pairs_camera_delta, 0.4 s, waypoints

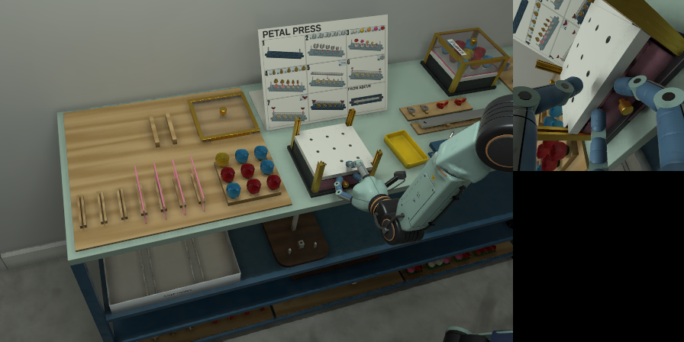R 249 9 1283, -31 -47 82, 3 86 51, 38, tips 0 -27 147, 23 14 147, -23 14 147. Base. Camera 1030, 7 -65 -75

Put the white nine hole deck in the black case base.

position x=+0 y=+6 z=+2 rotation rx=+0.0 ry=+0.0 rz=+0.0 grip=+6 thumb thumb_x=+0 thumb_y=-2 thumb_z=+0 index index_x=+3 index_y=+1 index_z=+0 middle middle_x=-3 middle_y=+1 middle_z=+0 | base forward=+0 left=+0 turn_left=+0.0
